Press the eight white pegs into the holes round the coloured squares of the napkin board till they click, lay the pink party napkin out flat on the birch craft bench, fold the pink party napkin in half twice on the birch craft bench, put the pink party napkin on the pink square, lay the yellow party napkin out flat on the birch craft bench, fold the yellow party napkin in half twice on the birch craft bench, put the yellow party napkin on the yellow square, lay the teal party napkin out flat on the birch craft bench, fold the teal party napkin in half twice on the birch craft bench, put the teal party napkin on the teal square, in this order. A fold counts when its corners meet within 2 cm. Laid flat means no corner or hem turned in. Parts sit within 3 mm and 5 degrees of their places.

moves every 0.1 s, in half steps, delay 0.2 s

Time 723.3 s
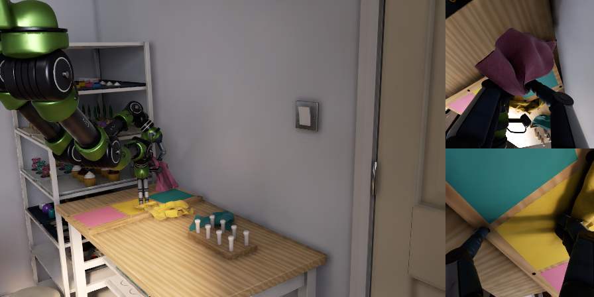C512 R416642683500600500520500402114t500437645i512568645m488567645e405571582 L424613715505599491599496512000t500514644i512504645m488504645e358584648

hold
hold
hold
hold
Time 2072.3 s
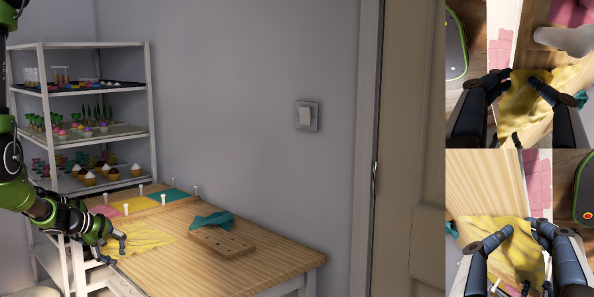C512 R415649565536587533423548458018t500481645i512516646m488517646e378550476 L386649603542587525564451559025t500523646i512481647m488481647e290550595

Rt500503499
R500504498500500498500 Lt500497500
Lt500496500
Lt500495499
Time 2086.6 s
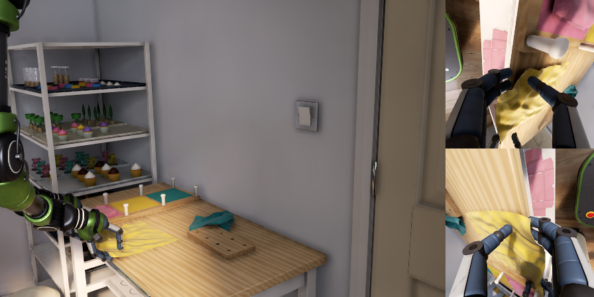C512 R413644564539586534424551460021t500481646i512519647m488518647e380549473 L383644604547583529561445557025t500522646i512479646m488479647e286549598

Rt500506500i500495500m500494500
Rt500506500i500495500m500494500
Rt500506500i500495500m500494500
Rt500506500i500495500m500494500
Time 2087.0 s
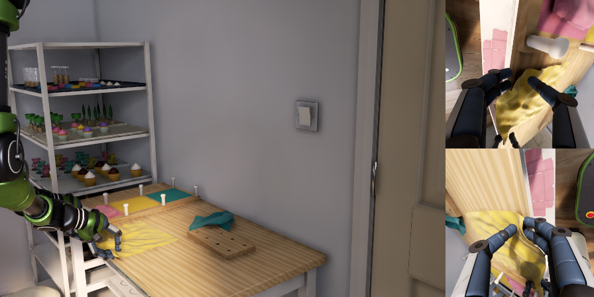C512 R413644564539586534424551460007t500488646i512513647m488511647e380549473 L383644604547583529561445557025t500522646i512479646m488479647e286549598

Rt500506500i500495500m500494500
Rt500506500i500495500m500494500
Rt500506499i500494500m500494499
Rt500503498i500494499
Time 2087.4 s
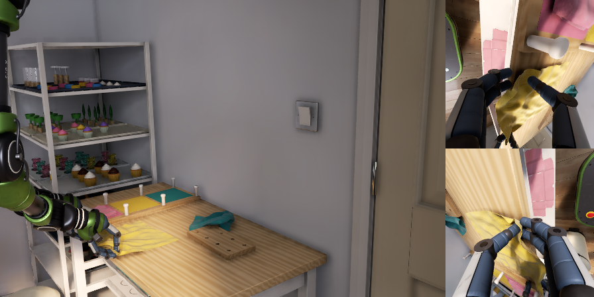C512 R413644564539586534424551460000t500493647i512508647m488506648e380549473 L383644604547583529561445557025t500522646i512479646m488479647e286549598

Rt500505498i500495499
Rt500509496i500495497m500492496
Rt500512495i500493497m500490496
Rt500514494i500492496m500488495
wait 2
L506492501496498507500t500508500i500492500m500492500
L513480505495498515500t500517500i500483500m500483500
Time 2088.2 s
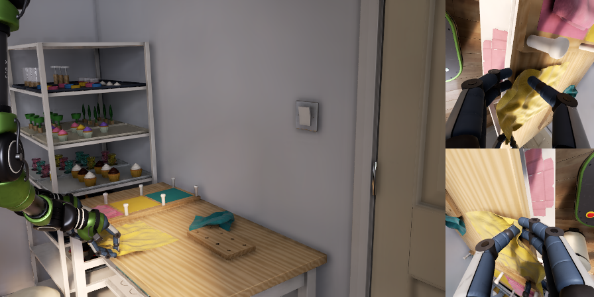C512 R413644564539586534424551460000t500494647i512506647m488505649e380549473 L383644604547583529561445557025t500522646i512479646m488479647e286549598

L523468509491500523500t500524500i500476500m500476500
L529460510489500526500t500526500i500474500m500474500
L538462514486502530500
L546468515484502529500
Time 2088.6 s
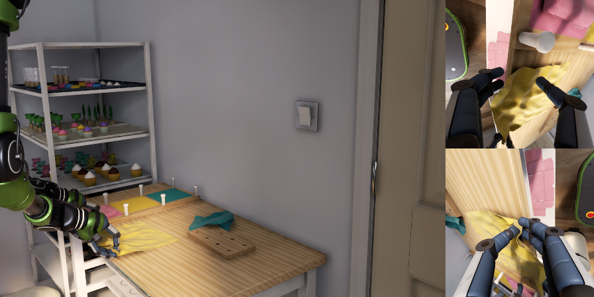C512 R413644564539586534424551460000t500494647i512506647m488505649e380549473 L385641605539588527565453560061t500540646i512462647m488462647e285549597

L553480521484504529500
L558488526482504527500
L559496530480504527500
L561500530480504527500
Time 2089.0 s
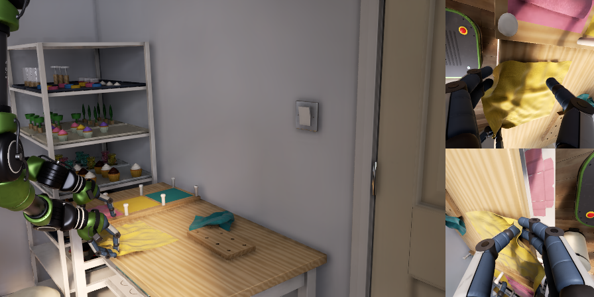C512 R413644564539585534424551460000t500494647i512506647m488505649e380549473 L392637607523596517572471563089t500554646i512448647m488448647e288550591

L557504530480504529500
L555506529480504527500
L550514526484504521500
L542522523489502516500
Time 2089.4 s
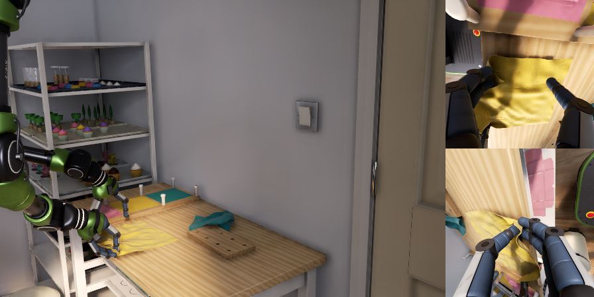C512 R413644564539586534424551460000t500494647i512506647m488505649e380549473 L402638612508600506577490563089t500554646i512448647m488448647e302553588

L531528516
R498498500 L520528510
L511520504
hold
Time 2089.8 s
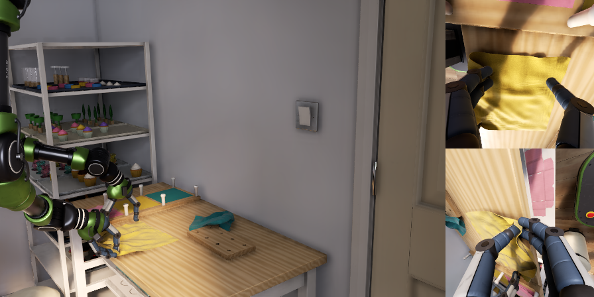C512 R413644564539586534424551460000t500494647i512506647m488505649e380549473 L409642616499600499578502563089t500554646i512448647m488448647e316553590

L500502500
hold
hold
hold
hold
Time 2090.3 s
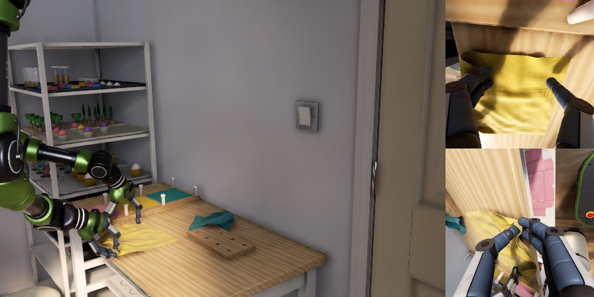C512 R413644564539586534424551460000t500494647i512506647m488505649e380549473 L410643616499600499578502563089t500554646i512448647m488448647e319553590

L496498499
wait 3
L498500500
L498502500
L498506502
L498508502
